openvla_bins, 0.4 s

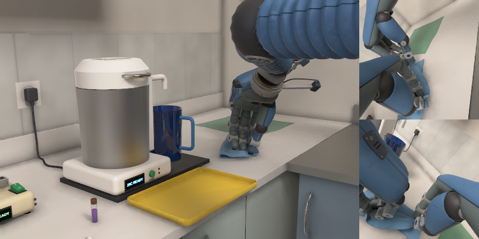R 231 2 1361, -9 96 25, -98 -13 15, 0, tips 27 65 198, 37 89 200, 7 85 200, -22 81 194. L 221 84 1235, -15 96 22, 14 24 -96, 0, tips 28 -70 197, 37 -96 199, 6 -83 201, -22 -85 193. Camera 371, -1 -98 -21

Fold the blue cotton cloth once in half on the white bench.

128 128 128 128 128 128 0 128 128 128 128 128 128 128 128 128 128 128 128 128 129 127 132 128 128 0 128 128 128 128 128 128 128 128 128 128 128 128
